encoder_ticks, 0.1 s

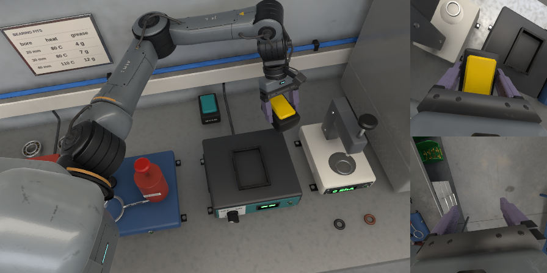R joints -12 141 31 107 -71 47 -56, 442 -322 1283, 12 6 -99, 27 -96 -3, 94. L joints 120 84 -114 86 -82 23 -144, 451 532 1065, 22 -36 -91, -86 -52 0, 76. Torso joints 436. Base. Camera 359 -43 1818, -14 53 -84, 99 13 -8
1911,3648,2406,3271,1242,2587,1415,94,3409,2998,753,3022,1119,2312,404,76,436,0,0,2048

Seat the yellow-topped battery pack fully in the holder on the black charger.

1910,3649,2406,3271,1243,2586,1416,94,3406,3033,781,3153,1105,2309,434,66,436,0,0,2048
